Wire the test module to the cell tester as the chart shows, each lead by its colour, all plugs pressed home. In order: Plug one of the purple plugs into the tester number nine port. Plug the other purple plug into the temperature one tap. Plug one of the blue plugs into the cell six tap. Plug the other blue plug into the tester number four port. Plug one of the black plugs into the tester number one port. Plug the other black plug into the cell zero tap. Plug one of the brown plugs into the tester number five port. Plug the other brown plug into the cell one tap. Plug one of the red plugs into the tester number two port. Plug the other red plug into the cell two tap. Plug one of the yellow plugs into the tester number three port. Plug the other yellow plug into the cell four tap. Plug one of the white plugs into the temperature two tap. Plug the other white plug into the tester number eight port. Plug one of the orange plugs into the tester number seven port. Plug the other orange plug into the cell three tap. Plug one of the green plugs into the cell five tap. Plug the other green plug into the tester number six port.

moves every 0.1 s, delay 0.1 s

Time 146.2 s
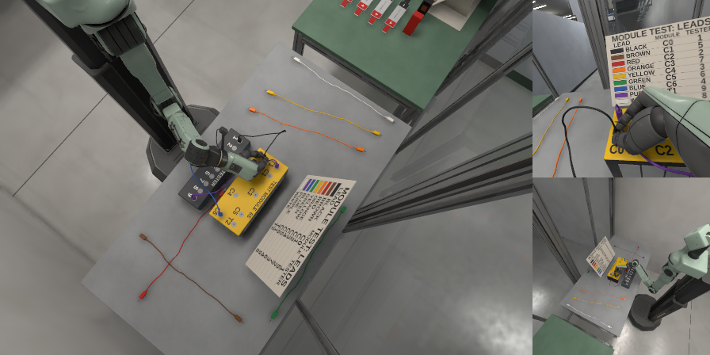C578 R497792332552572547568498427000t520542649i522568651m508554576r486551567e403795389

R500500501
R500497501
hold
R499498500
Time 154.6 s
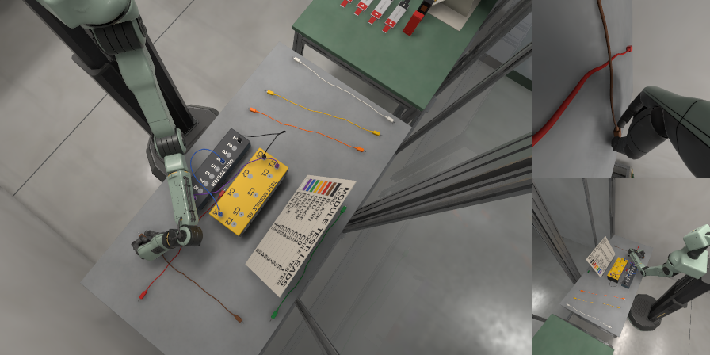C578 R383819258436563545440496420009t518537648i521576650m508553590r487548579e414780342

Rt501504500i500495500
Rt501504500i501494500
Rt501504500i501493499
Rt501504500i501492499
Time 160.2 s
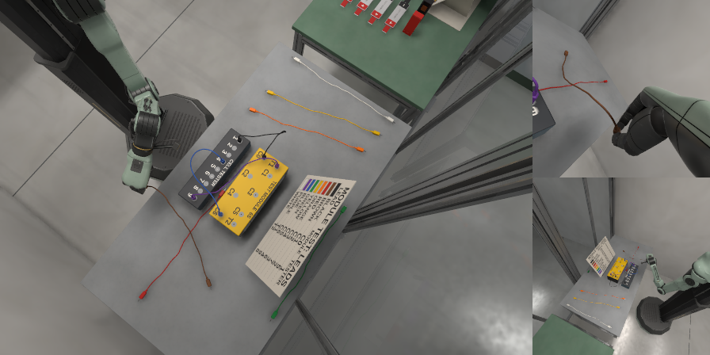C578 R392784304473596487477481405000t520543648i522570650m508554575r486552567e380792397

R505491512498499493500
R513490517498499489500
R522491518497499486500
R529494518497499484500t503520493i503479492
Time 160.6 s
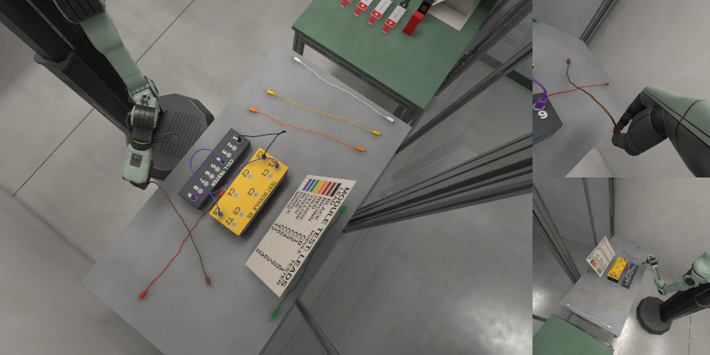C578 R395781308483597485476481405000t520543648i522570650m508554575r486552567e380792399

R533497516498499483500t503523491i504476490
R536499514499498483500t504526489i505473488
R538501512499499482500t504530487i506470486
R540503511499499482500t505532486i507466484
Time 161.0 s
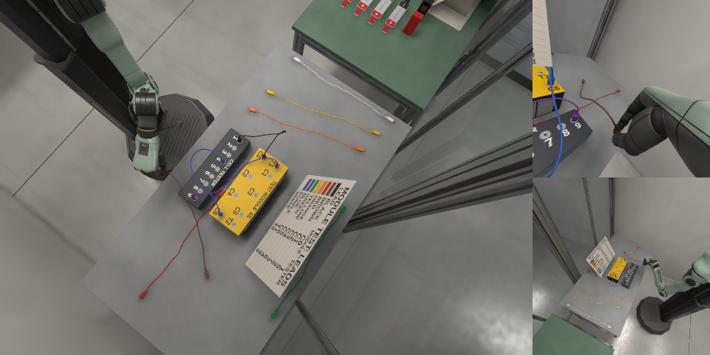C578 R413779316511598481473484405000t520544648i522570650m508554575r486552567e379793405

R541505512499499482500t505533485i506465483
R542506512500499482500
R544507512500499482500
R545510512500499482500
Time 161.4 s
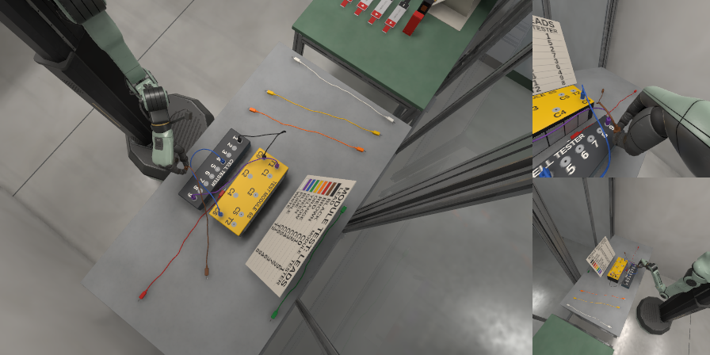C578 R430781321534592480471490405000t519544648i522570650m508554575r486552567e377794409

R542515511501499483500
R535521509501499486500
R525526507500499490500
R513523503
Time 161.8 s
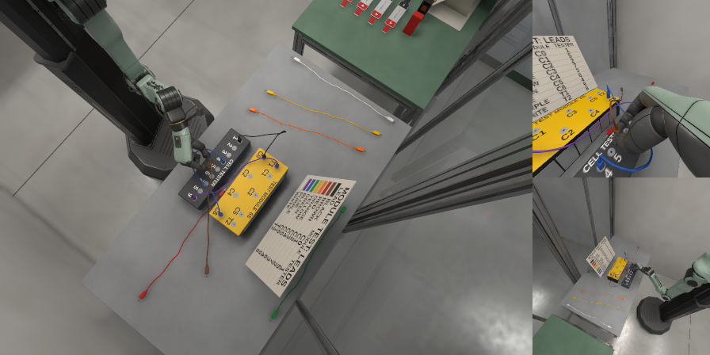C578 R450788326556581482471499404000t519544648i522570650m508554575r486552567e372795416

R504518501500500498500
R500510500t505531487i506467485
Rt503524491i505473489m500501499r500501499
Rt502517495i503480493
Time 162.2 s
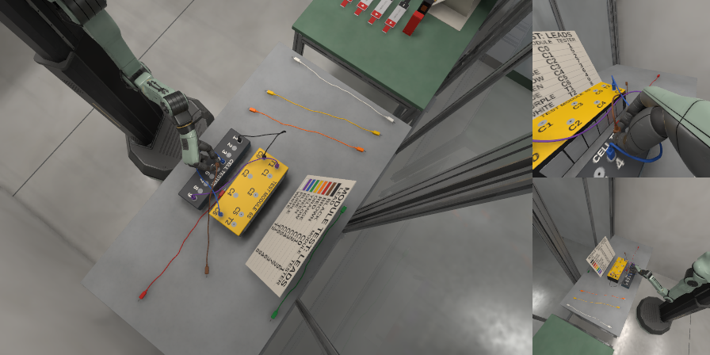C578 R453795327559579482471500404000t519544648i522570650m508554575r486552567e370795418

Rt502516495i503481493
Rm500500501
Rr500499501
hold
hold
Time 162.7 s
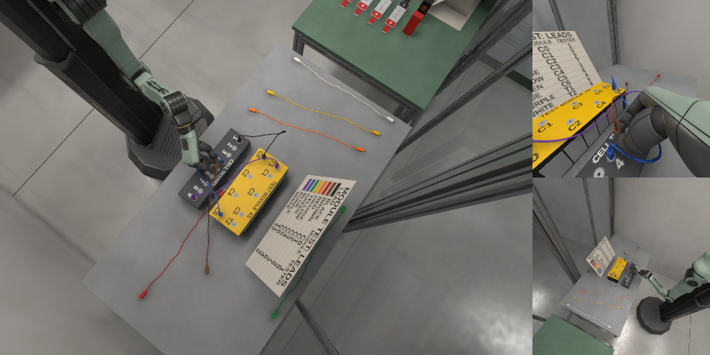C578 R452795327559579482471500404000t519543648i521570651m508555575r486552567e370795418

R497506498499500498500
R495510496499500496500
R496509498499500497500t503519494i504479493
R498505499t502517494i503481493
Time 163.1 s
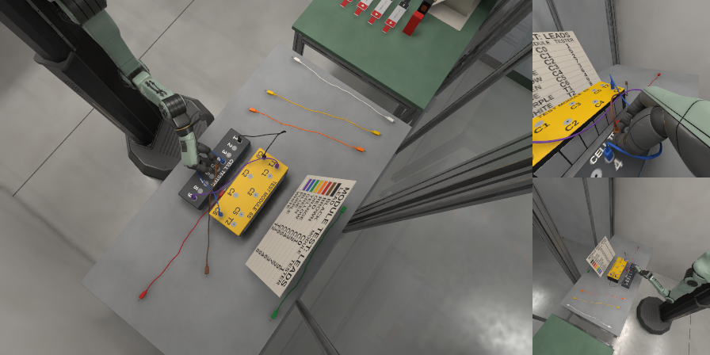C578 R451797326561577482471500404000t519543648i521570651m508555575r486552567e368795420

R500504500
R500506500
R500506500
R500504500
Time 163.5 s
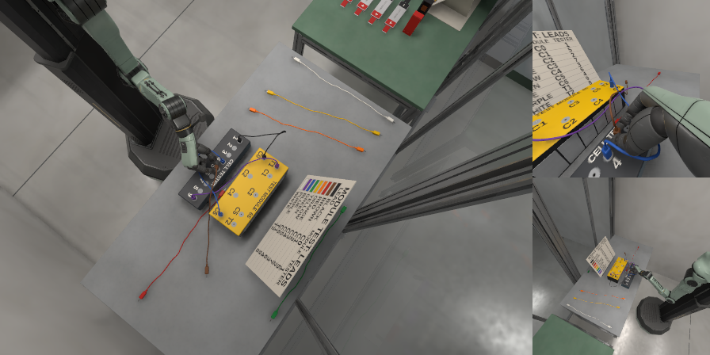C578 R451800326561577481471500404001t518542648i521569651m508555575r486552567e367795422

R500503501t503520494i504480493
Rt503523492i504476491
Rt504527490i505473488
Rt504530488i506469486
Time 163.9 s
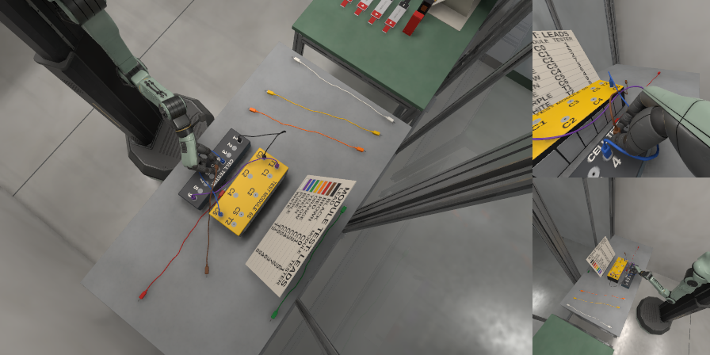C578 R451800326562576481471500404000t518542648i521569651m508555575r486552567e366795422

R501503500t505535485i507465482
R501507501t505537484i507464482
R501510502
R501508501i507464481
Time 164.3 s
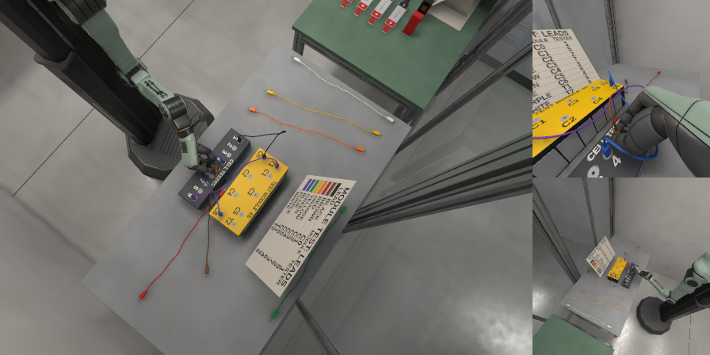C578 R451801326562576481471500404000t518543649i522568651m508555575r486552567e366795423

hold
hold
R502510501
R502513502
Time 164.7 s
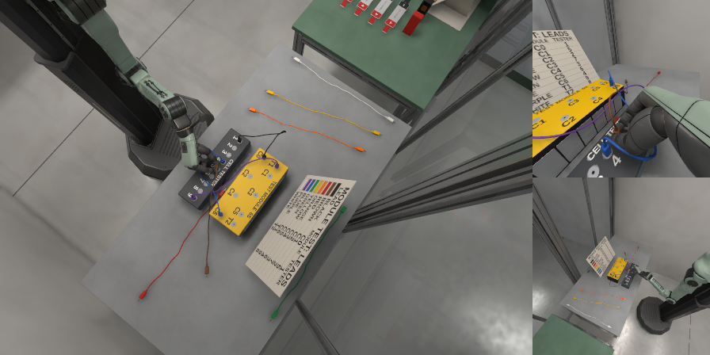C578 R451801326562576480471499404000t518543649i522568651m508555575r486552567e365795423

R502515502
R503517502
hold
hold
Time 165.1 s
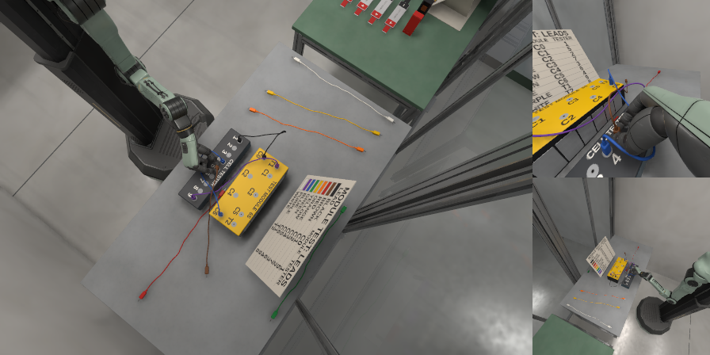C578 R451803326562575480471499404000t519544648i522569651m508555575r486552567e365794424

hold
R501509501
R501505500
R500501500
R499499500
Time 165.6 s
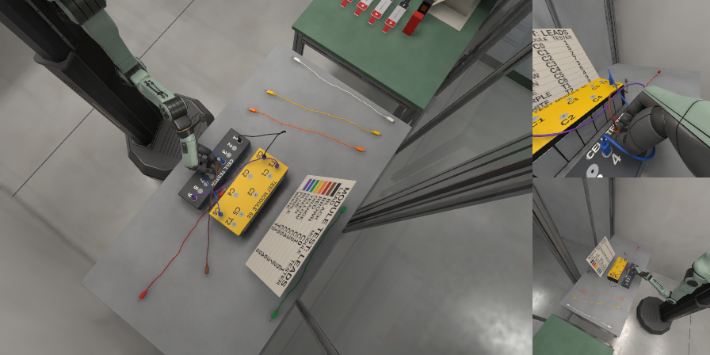C578 R451803326562576481471499404000t519543648i522569651m508555575r486552567e365795423

R499498500
hold
hold
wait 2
R500501500t505532486i506466484m500499501r500500501
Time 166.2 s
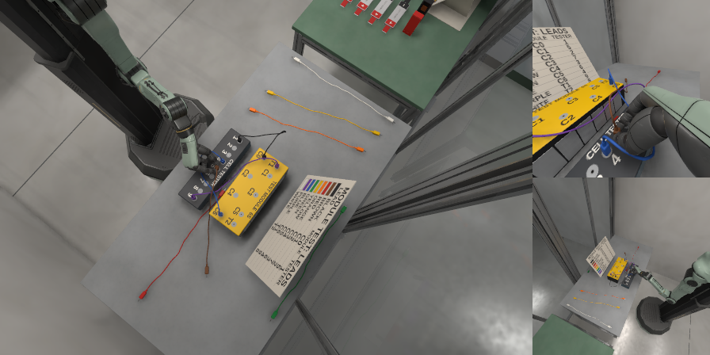C578 R451802326561577481471500404000t518543648i522569651m508555575r486552567e366795423

R499503500t503517493i503482492m500500502r500498505
R499503500t502498499i500502498m500496508r500497508
Rt501492500i498509499m499498512r500499506
R497497501t501491501i499509500r500499507
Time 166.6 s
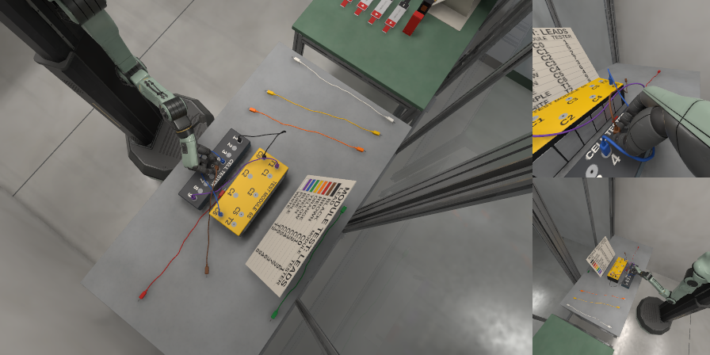C578 R451803326562576481471500404001t519541648i522571650m508552581r487549573e365795423

R493489502t500492501i498508501r500499505
R491483503t500497500i500502500m500501502r500499504
R490481504
R492485503t500501500i500499500m500500501
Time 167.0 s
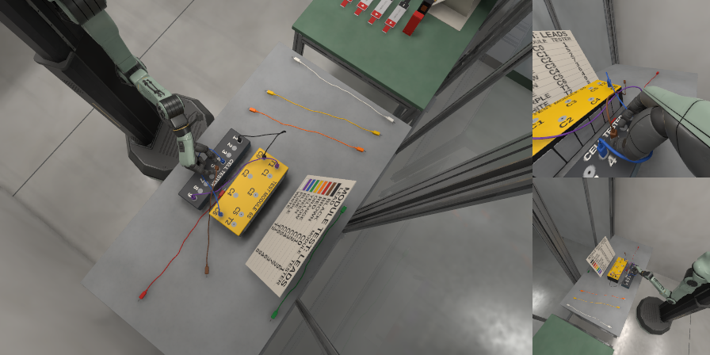C578 R448799327562577481471500404013t520533649i520579650m508552588r487548579e365795424

R495490502
R498495500
R499498500
hold
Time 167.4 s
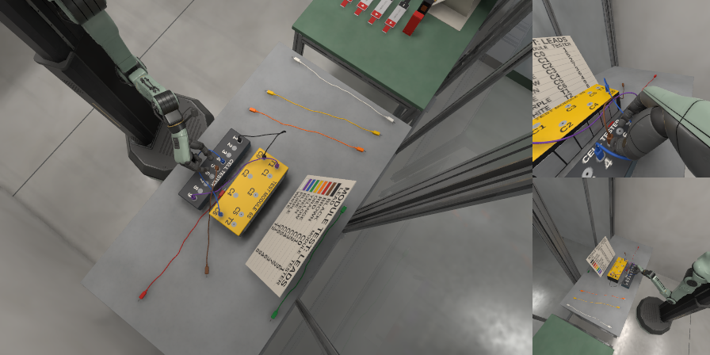C578 R446794327561577481471500404012t520534649i521578650m508552589r487548580e365795424

hold
R500492498499499501500t500498500i500502500
R500484495498497503500t500497500
R501481489496494506500
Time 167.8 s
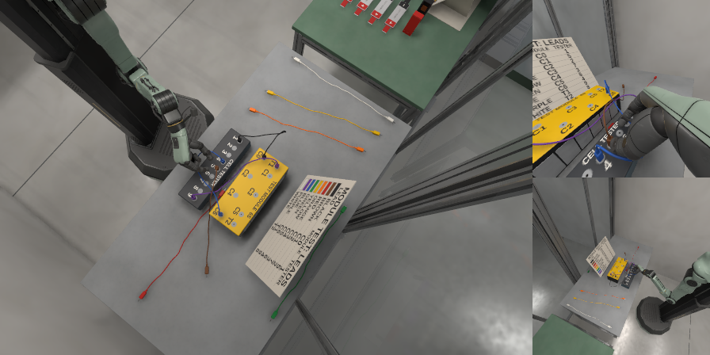C578 R446791327561577481472498404013t520533649i521579650m508552589r487548580e366795423

R501482483493491509500i499501500
R500483479492489510500
R500485476491489511500
R500487474490489511500i500501500
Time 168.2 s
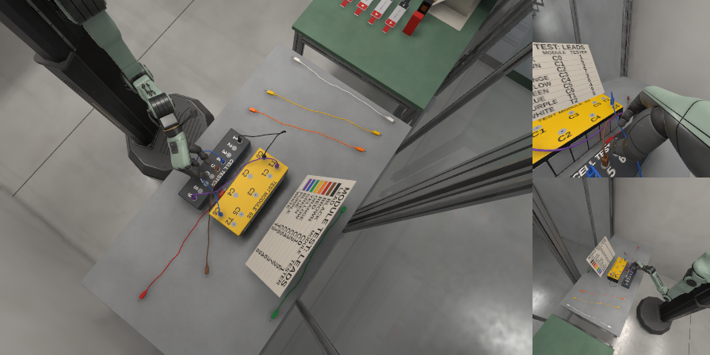C578 R445783318551584480490483402015t520532649i520580650m508552589r487548580e374794413

R500489474491489511500
R500491473491489511500
R500492472491489511500
R500494472490489511500
